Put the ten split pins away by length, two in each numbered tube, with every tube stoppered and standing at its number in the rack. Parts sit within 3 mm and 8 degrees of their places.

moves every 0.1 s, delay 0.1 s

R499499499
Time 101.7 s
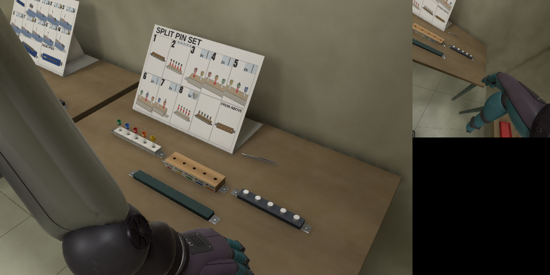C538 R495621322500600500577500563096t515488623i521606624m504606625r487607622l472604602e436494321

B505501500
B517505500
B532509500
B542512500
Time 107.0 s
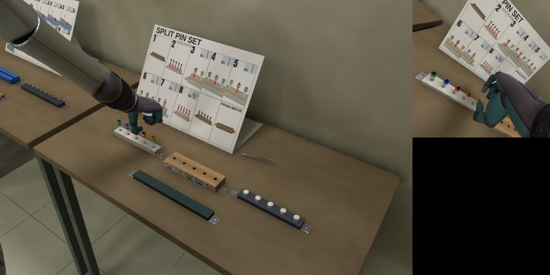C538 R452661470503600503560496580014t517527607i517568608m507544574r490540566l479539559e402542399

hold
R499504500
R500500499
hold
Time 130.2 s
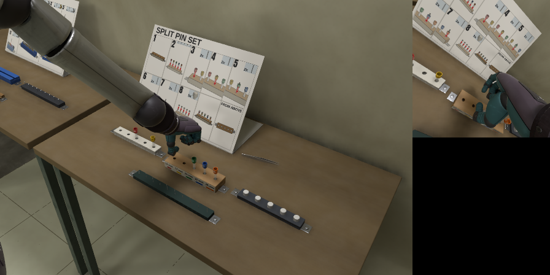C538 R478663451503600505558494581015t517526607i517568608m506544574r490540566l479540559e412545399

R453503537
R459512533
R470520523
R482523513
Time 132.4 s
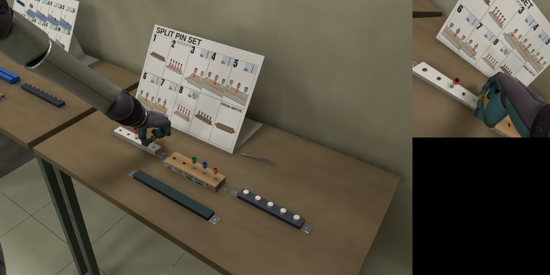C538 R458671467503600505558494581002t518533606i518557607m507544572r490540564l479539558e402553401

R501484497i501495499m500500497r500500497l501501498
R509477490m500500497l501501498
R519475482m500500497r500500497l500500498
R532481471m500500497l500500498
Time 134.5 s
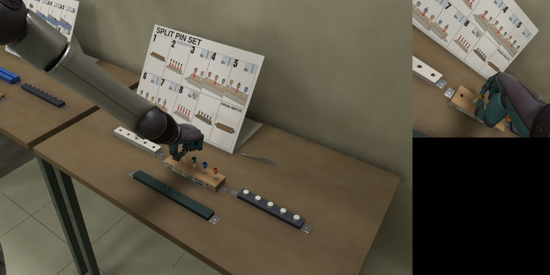C538 R482667447507599508558489581002t518534606i519557608m507544564r490543557l478542552e409554401

R500505499t500499500i500501500
Rt500496501i500503500
Rt500494501i500505500
Rt499491500i499510499m500499505r500500503l500500502
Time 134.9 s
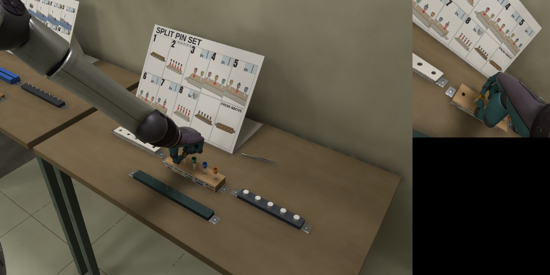C538 R483670447506599508558490581004t518532606i518559608m507544564r490543557l478542552e409556402

Rt499496500i499508500m500500506r500500504l501498505
Ri499504499m500500506r500498506l500499504
Rt500501500m500500505r500498505
Rm500500504l500500502
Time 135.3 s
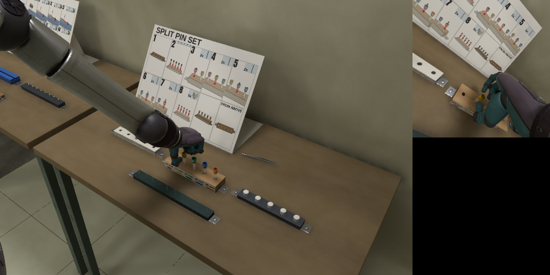C538 R483670447506599508558490581015t517526607i517568608m507544571r490541562l478540556e409556402

R496492500r500500502
R491479504r500500502
R480473514499500501500l500500501
R466478527
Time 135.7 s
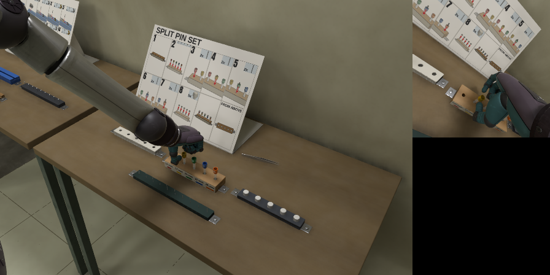C538 R482668447506599508558489581015t517526607i517568607m507544574r490540565l478540558e408554401

R454488538e483483497
R447496544499500501500l501499501e480491498
R444499545499500501500e479497499
R443500545499500501500
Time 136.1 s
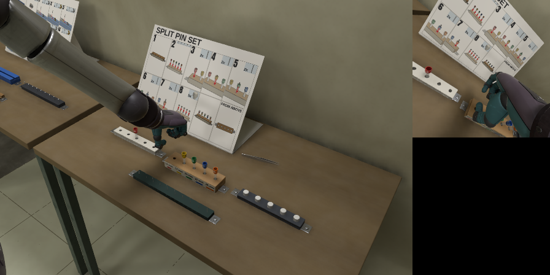C538 R468662458505600507558491581015t517526607i517568607m507544574r490540566l478540559e403547400

R445503544499500501500
R448510541499500501500
R459517531499500501500
R475523518499500501500
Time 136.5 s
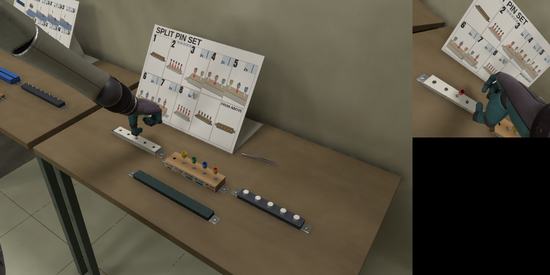C538 R448665474504600505558493581015t517526607i517568607m507544574r490540566l479539559e398549400

R489521507
hold
hold
R500500499
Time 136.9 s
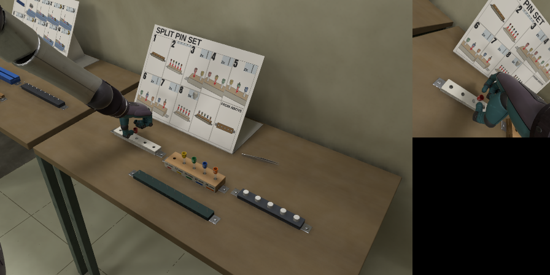C538 R443671477503600504558495581015t517526607i517568607m507544574r490540566l479539559e398554401

hold
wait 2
Rt500505500i500496501
R499499498
Ri500495500
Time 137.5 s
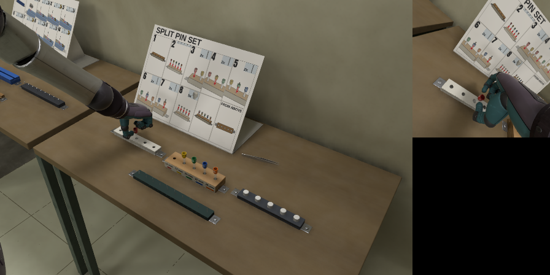C538 R443671478503600504558494581013t517527607i517567608m507544574r490540566l479539559e398554401

Ri501494500
Rt500501500
R500499499t500502500i500495500
Rt500503500i500495500
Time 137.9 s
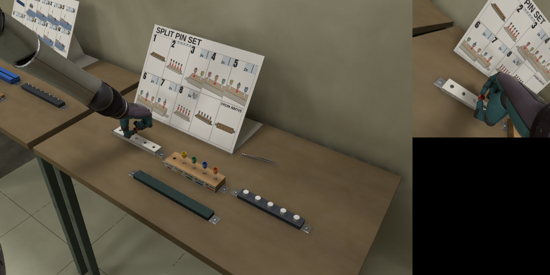C538 R443671477503600504558494581005t517531607i518560608m507544574r490540566l479539559e398554401

Rt500504500i500494500
Rt501500498i501498498
Rt501503497i501497497m500500497r500500497l500500498
Rl501500497
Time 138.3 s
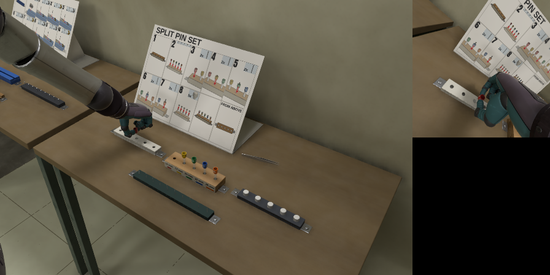C538 R443671478503600504558494581003t517532607i518557609m507544574r490540566l479539559e398554401

R500493498t500504498i500496498m500500497r500500497
R501485497t500503499m500500497r500500497l501501498
R508478491m500500497r500500497l500500498
R517475483m500500497r500500497l500500498
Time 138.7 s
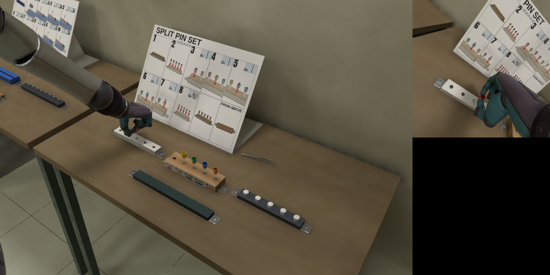C538 R443670477503600505558494581001t518534606i518557608m507544570r490540563l479540556e398553401

R530481472m500500497r500500497l500500498
R540489464
R546495459m500501498r500501498l500501498e514493499
R548497458
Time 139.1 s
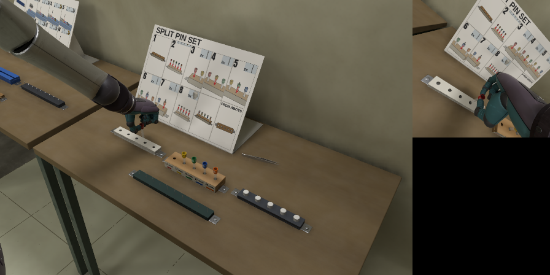C538 R452663470503600505558494581002t518534606i518557608m507544566r490540559l479540553e399546400

R548497459
R545499462m500500499r500501499l500501500
R537503469
R527506478
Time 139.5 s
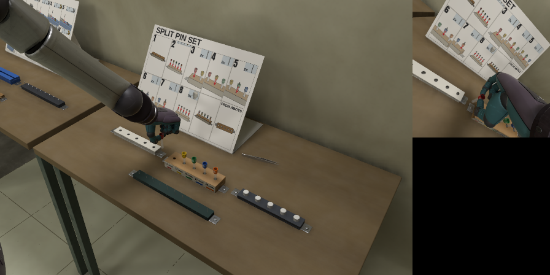C538 R468663458503600505558494581002t518534606i518557608m507545565r490541558l478541552e405545400

R515505487
R506503493
hold
hold
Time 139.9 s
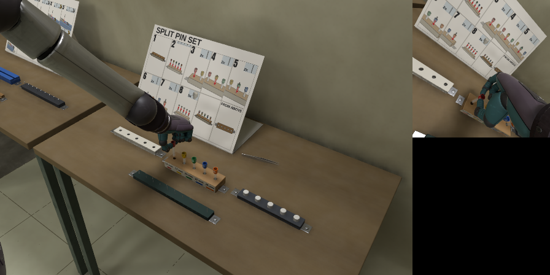C538 R475665452503600504558494581002t518534606i518557608m507545564r490542558l478541552e408548400

hold
R501501498
R501504498
R501506498
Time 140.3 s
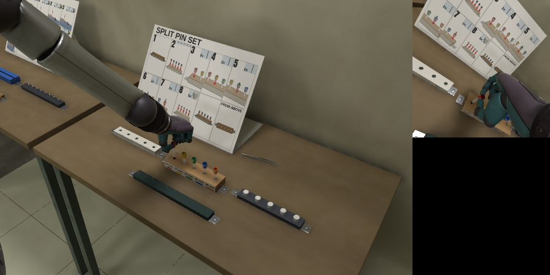C538 R475665452503600504558494581002t518534606i518557608m507545564r490542558l478541552e408548400

R500508499
R500509499
R500510498t500502499i501496498r500501500
R500507498t500501500i500499500r500501500
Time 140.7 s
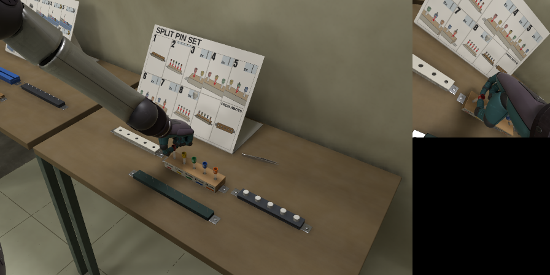C538 R475668452503600504558495581002t518534606i518557608m507545564r490542558l478541552e408551401

R500505498t500499500i500501500r500499500
Rt500496501i500503500r500499500
Rt500494501i500505499
Rt499491501i498510499m500499504r500500503l500500502
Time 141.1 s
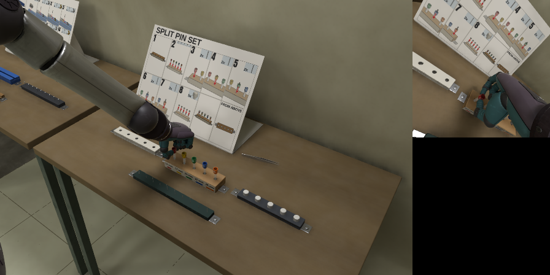C538 R475670452503600504558494581007t518530607i518560608m507545564r490541558l478541552e407553401

Rt499496500i499507500m500500506r500500504l501498505
Rt499499499m500500506r500499503
Rm499500506r500500502l500500503
R499495499498500497500t500502499i500499500r500499505l500499503
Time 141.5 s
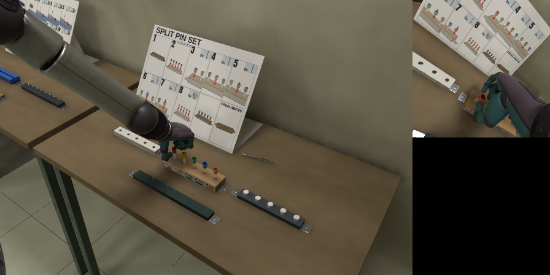C538 R475670452503600504558494581015t517526607i517567608m507544571r490541562l479540557e407553401

R499486500493500492500t500504499i500497499m500500501r500500502l500500501
R496478495489500488500t500501500i500499500m500500501r500500503l501499502
R493474484487501485500t500503499i500497499m500500499r499500500l501500500
R489478471487501484500t500499500i500499500m500500501r500500501l500500501
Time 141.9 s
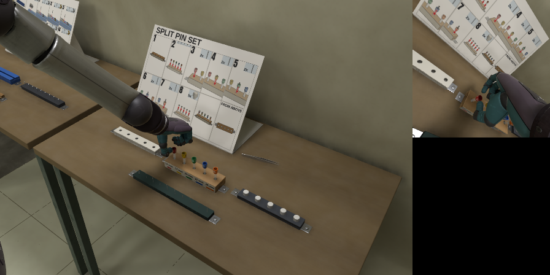C538 R475666451512599497558496581011t517528606i517566607m506544573r490540565l479539559e404551401

R486487461486501483500t500502499i500497499m500500499r500500499l500500499
R484494456486500483500t500499500i500500501m500500501r500500501l500500501
R484499453486500483500t500502500i500498500m500500499r500500499l500500499
R485506457486500484500t500500501i500499500m500500501r500500501l500500501
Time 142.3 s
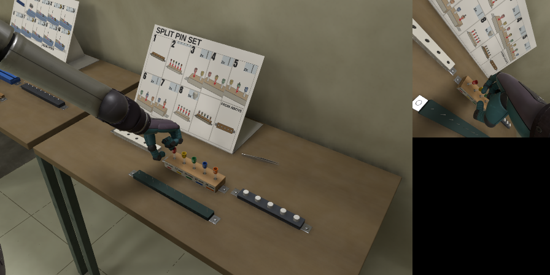C538 R471661436533592480557497582009t517529606i518564608m506544573r490540565l479539559e381553398

R488518465487501484500t501503500i501497499m500500499r500500499l500500499
R491529477486501483500t501500500i500499500m500500501r500500501l501500500
R495535488486501483500t500503499i500497499m500500499r500500499l501500499
R496533496486501483500t500500501i500501501m500500502r500500501l500500501
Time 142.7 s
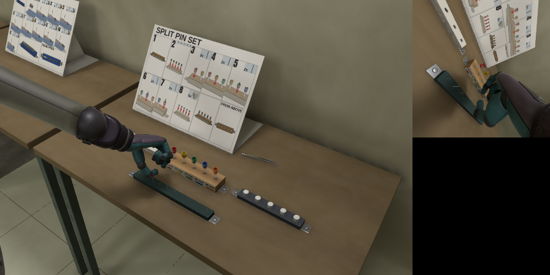C538 R468667427547582468558498582007t518531606i518562607m506543573r490540565l479539559e370563395

R497528499487500484500i500501501
R498520499489500487500
R499510499493500492500
hold
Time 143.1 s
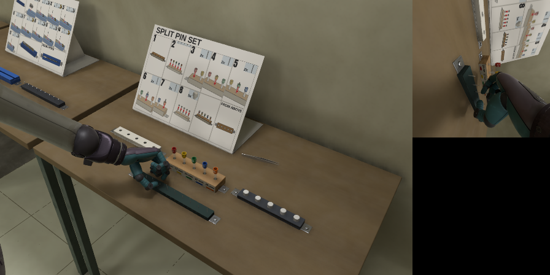C538 R468676426560567457558500581007t518531607i518563608m506543574r490540566l478539560e370573395

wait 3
R499500499
R498500500
hold
hold
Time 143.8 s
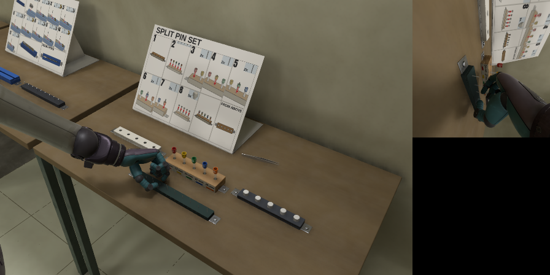C538 R468676426562565456558500581007t518531607i518563608m506543574r490540566l478539560e371574395

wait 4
R501499498
hold
hold
hold
